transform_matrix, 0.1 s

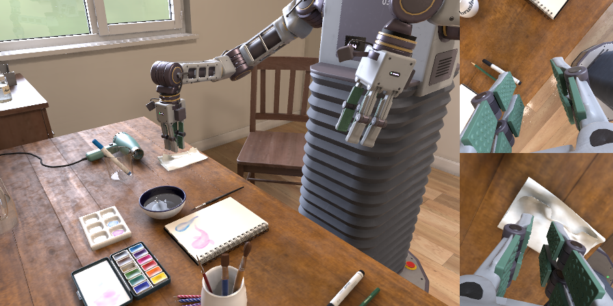R 555 -370 72, -1 0 -100, -96 -28 1, 20. L 471 222 289, 21 -15 -97, -57 -82 0, 45. Camera 1019 552 535, -54 -72 -44, -80 61 -2
right matrix: 0.275 -0.961 -0.006 0.555 -0.961 -0.275 0.000 -0.370 -0.002 0.006 -1.000 0.072; gripper: 0.020
left matrix: 0.792 -0.572 0.211 0.471 -0.552 -0.820 -0.152 0.222 0.260 0.004 -0.966 0.289; gripper: 0.045

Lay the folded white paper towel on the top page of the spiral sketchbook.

right matrix: 0.113 -0.994 -0.002 0.566 -0.994 -0.113 -0.004 -0.369 0.003 0.002 -1.000 0.066; gripper: 0.023
left matrix: 0.793 -0.572 0.210 0.472 -0.551 -0.820 -0.153 0.222 0.260 0.005 -0.966 0.289
